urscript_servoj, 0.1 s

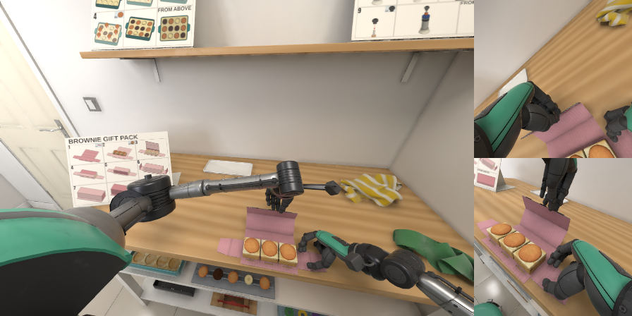R joints 48 49 -72 107 71 -35 19, 414 -22 17, -22 40 -89, 80 60 8, 29, tips 17 25 124, 23 68 125, 7 70 124, -10 40 62, -22 40 56. L joints 60 34 -67 111 32 -99 80, 479 85 110, -6 -1 -100, -95 -30 6, 0, tips 14 -41 124, 21 -50 125, 4 -50 125, -12 -46 121, -28 -49 109. Torso joints 337. Base. Head 28 30. Camera 97 42 536, 74 41 -53, 47 -88 -2
servoj([0.8311, 0.8580, -1.2525, 1.8681, 1.2461, -0.6154, 0.3301]) # right
rq_move(178) # right
set_thumb([0.017, 0.025, 0.124]) # right
set_index([0.023, 0.068, 0.125]) # right
set_middle([0.007, 0.070, 0.124]) # right
set_ring([-0.010, 0.040, 0.062]) # right
set_little([-0.022, 0.040, 0.056]) # right
servoj([1.0465, 0.5930, -1.1610, 1.9349, 0.5666, -1.7196, 1.3890]) # left
rq_move(255) # left
set_thumb([0.014, -0.041, 0.124]) # left
set_index([0.021, -0.050, 0.125]) # left
set_middle([0.004, -0.050, 0.125]) # left
set_ring([-0.012, -0.046, 0.121]) # left
set_little([-0.028, -0.049, 0.109]) # left
set_torso([0.337])
set_base([0.000, 0.000, 0.0000])
set_head([0.4881, 0.5245])

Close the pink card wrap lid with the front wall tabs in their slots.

servoj([0.8206, 0.8498, -1.2612, 1.8500, 1.2377, -0.6075, 0.3271]) # right
rq_move(183) # right
set_thumb([0.015, 0.027, 0.124]) # right
set_index([0.024, 0.069, 0.125]) # right
set_middle([0.007, 0.070, 0.125]) # right
set_little([-0.021, 0.039, 0.056]) # right
servoj([1.0136, 0.6079, -1.2528, 2.0680, 0.3723, -1.7582, 1.4971]) # left
set_thumb([0.015, -0.047, 0.122]) # left
set_index([0.020, -0.045, 0.124]) # left
set_middle([0.004, -0.047, 0.124]) # left
set_ring([-0.012, -0.047, 0.122]) # left
set_base([0.000, 0.000, 0.0001])
set_head([0.4855, 0.5243])
